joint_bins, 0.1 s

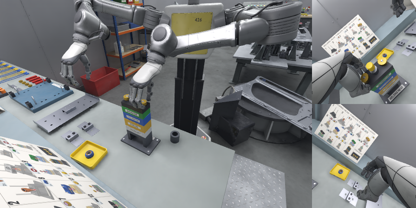R joints 97 92 -104 128 57 -59 84, 605 -404 295, 0 0 -100, 97 -26 0, 46, tips 13 19 134, 25 82 135, 6 82 135, -11 82 131. L joints 91 32 -85 108 53 -67 81, 628 -119 249, 0 0 -100, -91 42 0, 40, tips 14 -23 134, 24 -80 135, 6 -79 135, -11 -76 132. Torso joints 833. Base. Camera 1070 83 570, -78 -26 -57, -30 95 -4

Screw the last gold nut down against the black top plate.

128 128 128 128 128 128 128 114 128 128 128 128 128 128 128 128 128 128 128 128 128 128 128 128 128 128 128 114 128 128 128 128 128 128 127 129 128 128 128 128 128 128 128 128
